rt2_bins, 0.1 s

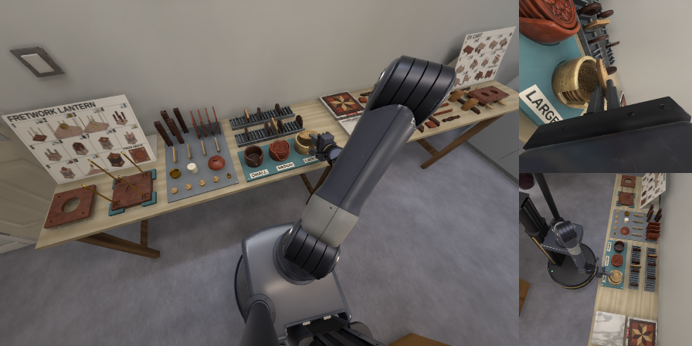R 511 -208 909, 93 11 -34, 34 4 94, 8. Base. Head -12 57. Camera 9 138 1486, 53 -11 -84, -20 -98 0

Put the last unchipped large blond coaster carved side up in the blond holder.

0 128 128 127 128 128 128 255 128 128 128 128 128
